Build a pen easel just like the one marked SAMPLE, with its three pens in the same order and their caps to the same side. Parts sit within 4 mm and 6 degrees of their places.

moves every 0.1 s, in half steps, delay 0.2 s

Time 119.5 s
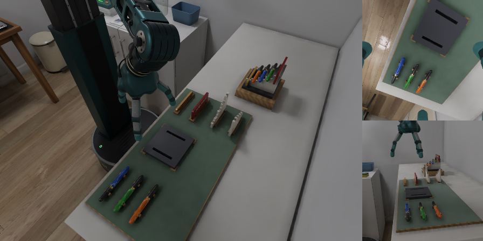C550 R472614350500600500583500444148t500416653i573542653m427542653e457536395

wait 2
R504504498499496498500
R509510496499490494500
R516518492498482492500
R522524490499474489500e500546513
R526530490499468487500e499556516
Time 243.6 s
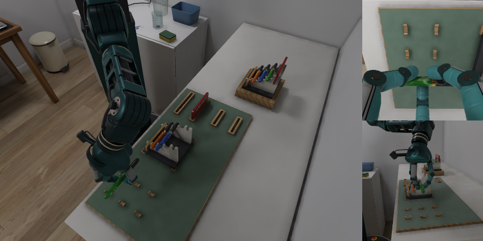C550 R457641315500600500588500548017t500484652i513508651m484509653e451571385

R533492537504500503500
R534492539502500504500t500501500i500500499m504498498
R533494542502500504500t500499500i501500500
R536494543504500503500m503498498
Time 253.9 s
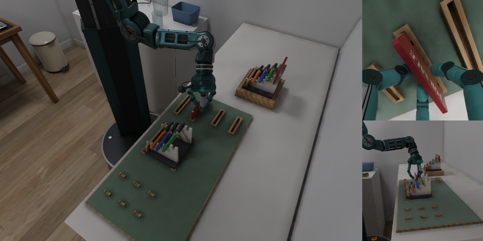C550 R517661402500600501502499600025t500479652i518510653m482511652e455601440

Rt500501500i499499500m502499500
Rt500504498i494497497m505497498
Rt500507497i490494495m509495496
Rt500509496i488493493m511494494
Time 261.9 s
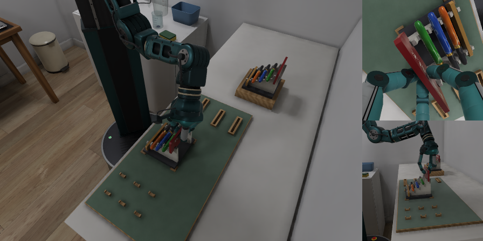C550 R498640351490599505502495600008t500489650i513507652m491505650e460591414

hold
hold
R500502500502500499500
R502504499
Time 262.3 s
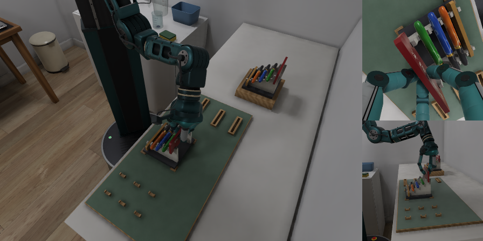C550 R498641351490599505502495600008t500489650i513507652m491505650e460591414

R501506497
R501506497
R500506500
R500506500
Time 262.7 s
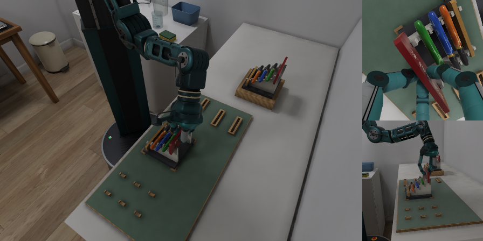C550 R498642351491599506502494600008t500489650i513507652m491505650e460590413

R500506500m506497497
R500506500
R500506500
hold
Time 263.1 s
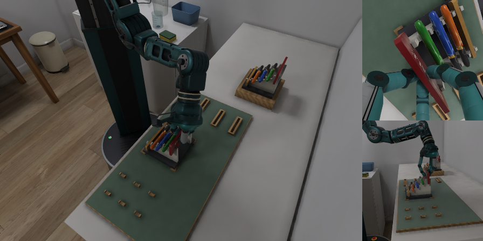C550 R498643351491599506502494600008t500489650i513507652m491505650e460591413

R500504500
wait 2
Rm505497497
Rt500499500i494496496m501500499
Rt500491502i503502499m493504502
Rt500486503i509505501m488507503
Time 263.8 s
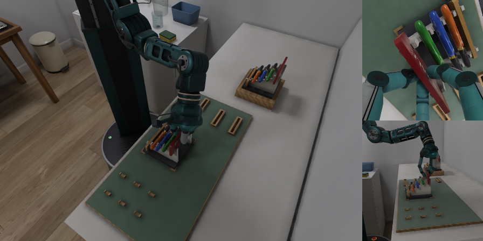C550 R498644350491599506503494600008t500489650i513507652m491505650e460591413

Rt500486502i509505501m487507503
Rt500493501i507504501
Rm496502500
hold
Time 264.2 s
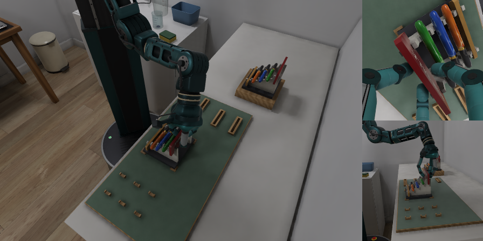C550 R498644350491599506503494600032t500475652i521512652m479512652e460591413

hold
hold
R500490500t500499500
R500480500t500497500i502501500m498501500
R500468500
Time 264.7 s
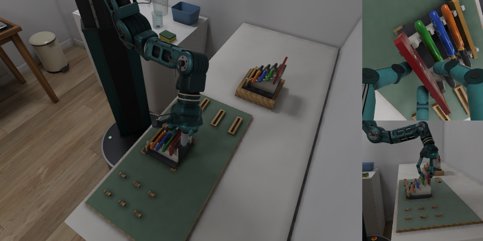C550 R498644351491599506502494600036t500474653i523513653m477513652e460591413

R500460500i502501500m498501500
R500458500t500497500i504502500m496502500
R502462499t500498500i502501500m498501500
R500466500t500495500i505503500m495503500
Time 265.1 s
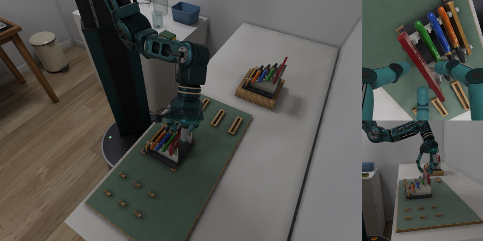C550 R498637351491599506502494600041t500471653i525514653m475514652e460590413

R499466498t500498500i502501500m498501500
R496466500t500494500i505503500m495503500
R494468501t500498500i502501500m498501500
R492470502t500494500i505503500m495503500
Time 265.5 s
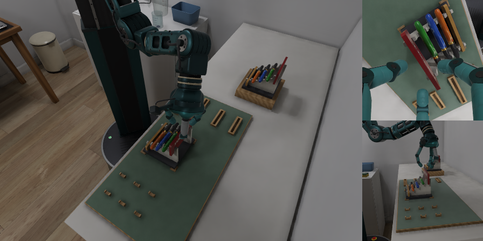C550 R498630350491599506502494600050t500467653i529517653m471517652e461589412

R491472500499500498500t500498500i502501500m498501500
R489472501t500494500i506503500m494503500
R487474501t500498500i502501500m498501500
R487474500499500498500t500494500i506503500m494503500
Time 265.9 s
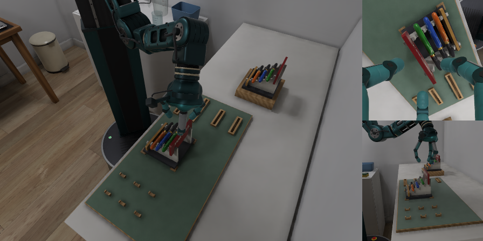C550 R497624350492600505502495600059t500462653i533519653m467519652e461589411

R485474501t500498500i502501500m498501500
R483476501499500498500t500493500i506503500m494503500
R483478501499500498500t500498500i502501500m498501500
R481480502498500496500t500494500i506503500m494503500
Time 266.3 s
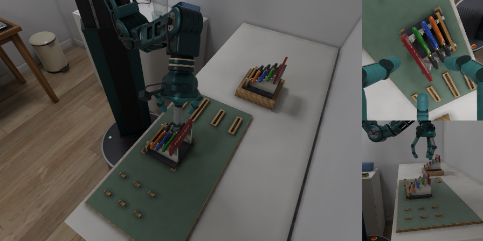C550 R494618351493600505502495600069t500457653i537521653m463521652e460589411

R478480501t500498500i502501500m498501500
R478480501497500499500t500493500i506504500m494504500
R477482502496500497500t500498500i502501500m498501500
R475486503498500496500t500494500i506504500m494504500
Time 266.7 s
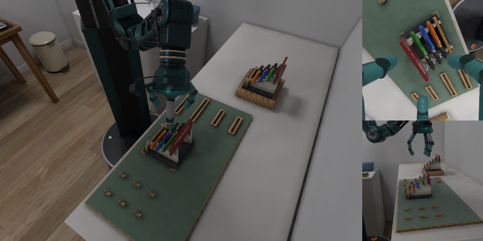C550 R490614351495600504502497600080t500451653i541524653m458524652e458590411

R474488501498500496500t500498500i503501500m498501500
R474490501498500496500t500493500i506504500m494504500
R473492504498500496500t500497500i502501500m498501500
R475496503t500494500i505503500m494503500
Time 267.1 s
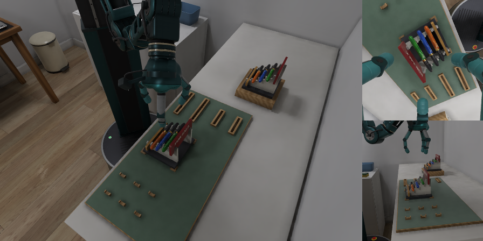C550 R485611351498600501502499600091t500446653i547527653m454527652e455591411

R478498501497500499500t500497500i503502500m497502500
R482498500497500499500t500496500i504502500m496502500
R487498500
R494500501499500498500
